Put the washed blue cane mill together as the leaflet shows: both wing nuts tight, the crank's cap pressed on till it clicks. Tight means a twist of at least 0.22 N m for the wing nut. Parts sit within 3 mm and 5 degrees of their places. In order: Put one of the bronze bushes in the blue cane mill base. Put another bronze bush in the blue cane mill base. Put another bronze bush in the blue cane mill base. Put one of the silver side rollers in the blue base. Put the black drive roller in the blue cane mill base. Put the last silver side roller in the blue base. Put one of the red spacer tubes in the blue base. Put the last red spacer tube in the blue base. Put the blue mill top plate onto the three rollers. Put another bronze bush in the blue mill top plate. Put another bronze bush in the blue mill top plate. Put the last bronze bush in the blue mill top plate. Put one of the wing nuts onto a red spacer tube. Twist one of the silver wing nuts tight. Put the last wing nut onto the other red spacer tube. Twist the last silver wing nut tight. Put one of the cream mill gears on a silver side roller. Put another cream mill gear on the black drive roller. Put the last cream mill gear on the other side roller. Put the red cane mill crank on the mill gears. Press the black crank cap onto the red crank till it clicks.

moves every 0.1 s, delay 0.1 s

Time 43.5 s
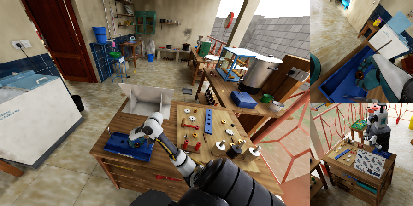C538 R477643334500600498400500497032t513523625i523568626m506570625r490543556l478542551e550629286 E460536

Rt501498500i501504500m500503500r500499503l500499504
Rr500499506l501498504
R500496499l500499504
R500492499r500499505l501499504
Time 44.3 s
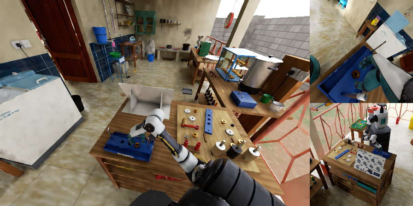C538 R479637336500600498400500502044t515518625i524576626m506576626r490540565l479539559e553626290 E460536

R517460534500517500500
R519458536500518501500
R519458537500519501500
R519459536500519500500
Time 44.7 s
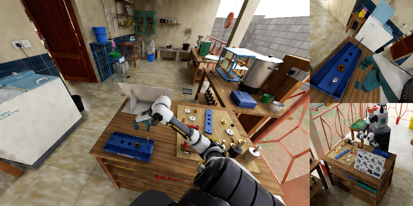C538 R486622350499600498403500525045t515517625i524577626m506576626r490540566l478539559e568610305 E460536

R519459536500520500500
R519459537501520500500
R519459538501520500500
R520461538500519500500
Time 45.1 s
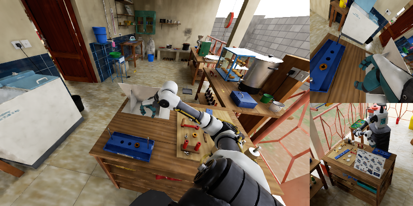C538 R494606365499600499413500550045t515517625i524577626m506576626r490540566l478539559e579590314 E460536

R522463539500519500500
R524464539500520499500
R525467538501520499500
R526470537501520499500
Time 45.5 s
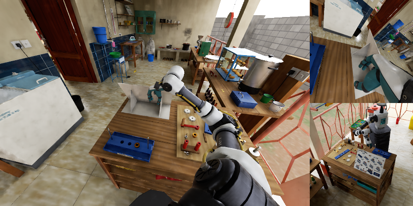C538 R503592381499600498430500571045t515517625i524577626m506576626r490540566l478539559e576583320 E460536

R529473538501520500500
R531477538500520500500
R535482538500520499500
R537487537500520499500
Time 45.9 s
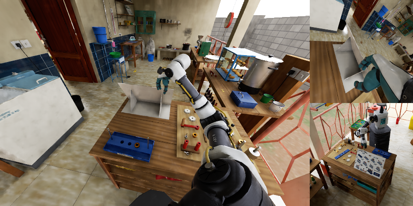C538 R516582396498600499452500588045t515517625i524577626m506576626r490540566l478539559e568583325 E460536

R541493536501520499500
R543500535501519499500
R546507532501519498500
R547514529501518499500
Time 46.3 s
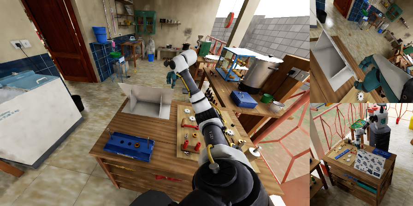C538 R532580411498600499477500597045t515517625i524577626m506576626r490540566l478539559e562582328 E460536

R547519526501518499500
R548524522501519499500
R547529517500519499500
R546533511500519499500
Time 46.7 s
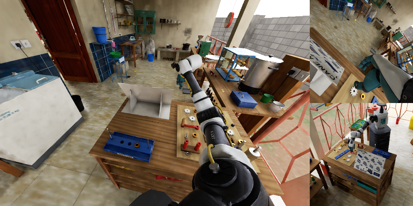C538 R551589421498600499503501600045t515517625i524577626m506576626r490540566l478539559e564580328 E460536

R544537506501519498500
R542539501501518498500
R540541496501518499500
R537543492500517500500
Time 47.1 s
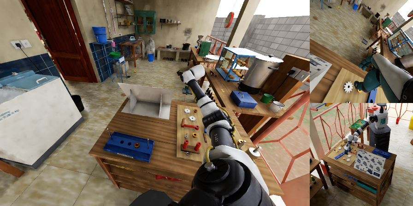C538 R568604424499600500528500596045t515517625i524577626m506576626r490540566l478539559e570582324 E460536

R535544490500517500500
R534544489500516499500
R533545488500516499500
R532544488500516500500
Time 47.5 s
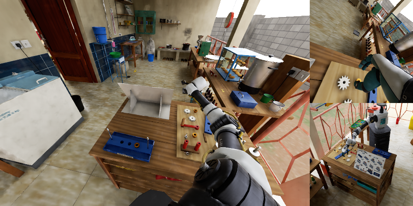C538 R582622421500600500549500587045t515517625i524577626m506576626r490540566l478539559e578584318 E460536

R529538489500514500500
R523529491500511499500
R514518493500507499500
R505508495
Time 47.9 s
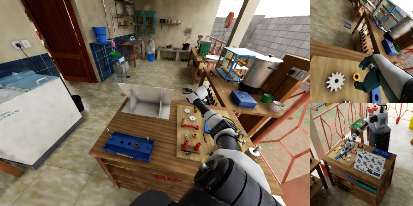C538 R593637417500600500564501577045t515517625i524577626m506576626r490540566l478539559e578588316 E460536

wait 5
R500497498
hold
hold
R500503497501500500500
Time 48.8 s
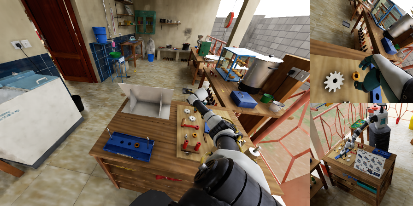C538 R594638417500600500565500576045t515517625i524577626m506576626r490540566l478539559e577589316 E460536

R500509497
R499514497
R499513498
R499508498
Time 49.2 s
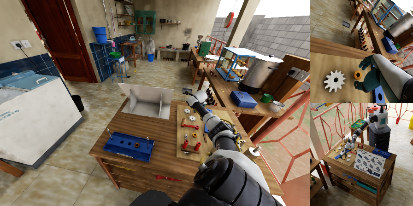C538 R594643417500600500565500576045t515517625i524577626m506576626r490540566l478539559e576591315 E460536

hold
hold
Rt500506500i500494500m500495500
hold
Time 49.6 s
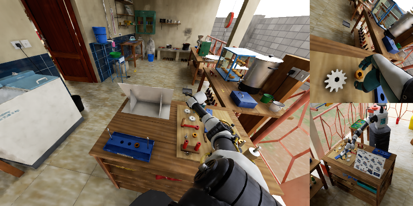C538 R594644417500600500565500576045t515517625i524577626m506576626r490540566l478539559e575592315 E460536

Ri500493500m500495500
Rt500505500i500493500m500494500
Rt500505500i500493500m500495500
Ri500493500m500494500
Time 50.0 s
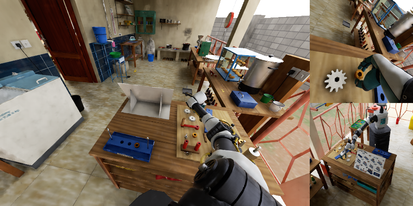C538 R594644417500600500565500576030t515524625i524568626m506569626r490540566l478539559e575592315 E460536

Rt500500499i500498500m500494500
Rt500502499i500496499m500499499
Rt500509498i499495498m500498498r500500499l501500499
Rt501515497i499493498m500497498r500500497l501500497
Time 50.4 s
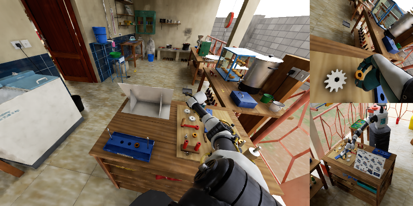C538 R594644417500600500565500576027t515523624i524565626m506565625r490540566l478539559e575592315 E460536

hold
Rr500500497
Rt502512497r500500497l501501497
hold
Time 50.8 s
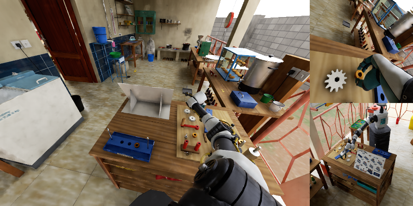C538 R594644417500600500565500576025t515526624i524565626m506566625r490540563l479539557e575592315 E460536

Rr500500497
Rt501511498m500495498r500501497l500500498
R500496498
R500494498
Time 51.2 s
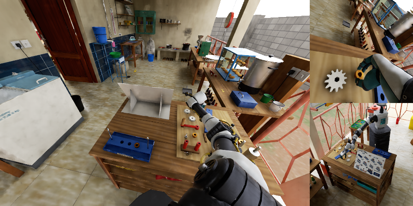C538 R594644417500600500565500576025t515526624i524565626m506566625r490541559l479540553e575592315 E460536

R496486499500498500500r500501498l500501498
R490475501500495500500
R482463504501490500500
R474455506501486500500t501512497i499492498r499501499l500501499
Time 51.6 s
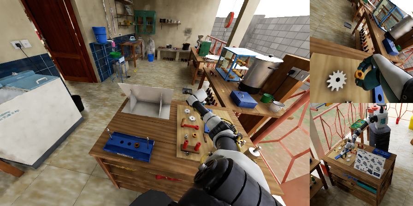C538 R592638417500600500561500579025t515526625i524565626m506565625r490542557l479541551e577590315 E460536

R468451508500482500500t502514496
R465451509500481500500t502515496i498491497m500494498
R464451507500480500500t502515496r500501499
R464452504500480500500
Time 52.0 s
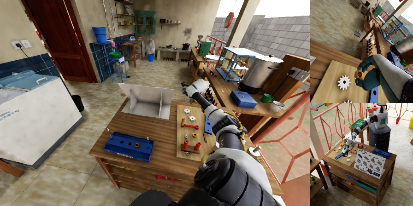C538 R579620422500600501541499591025t515526624i524565626m506565625r490543556l478541551e579584317 E460536

R463452501500480500500
R461453497500480500500
R461454493500480501500
R461455490500480501500
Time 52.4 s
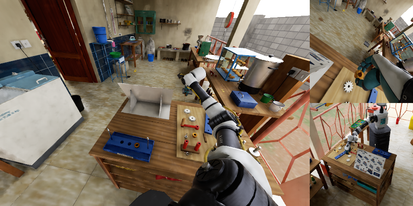C538 R564602422500600501514499599025t516526624i524565626m506565625r490543556l478541551e576580321 E460536

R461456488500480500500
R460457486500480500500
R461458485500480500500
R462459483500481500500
